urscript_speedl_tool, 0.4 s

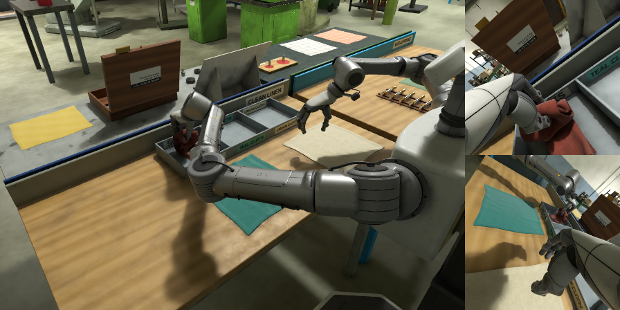R 298 642 1076, 0 100 0, -100 0 -5, 59, tips 12 13 134, 25 88 136, 7 88 135, -12 89 131. L -201 686 1113, -9 99 11, 63 14 -76, 9, tips 15 -30 135, 25 -56 136, 7 -56 137, -12 -53 132. Base. Camera 755, -1 58 82, 100 1 0

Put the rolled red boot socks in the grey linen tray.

speedl(in_tool([0.000, 0.000, 0.000, 0.00, 0.00, 0.00]), a=5) # right
rq_move(109) # right
set_thumb([0.000, 0.000, 0.000]) # right
set_index([0.000, 0.000, 0.000]) # right
set_middle([0.000, 0.000, 0.000]) # right
set_ring([0.000, 0.000, 0.000]) # right
speedl(in_tool([-0.001, 0.021, 0.006, 0.24, -0.01, -0.01]), a=5) # left
rq_move(255) # left
set_thumb([0.000, 0.000, 0.000]) # left
set_index([0.000, 0.000, 0.000]) # left
set_middle([0.000, 0.000, 0.000]) # left
set_ring([0.000, 0.000, 0.000]) # left
set_base([0.000, 0.000, 0.000])
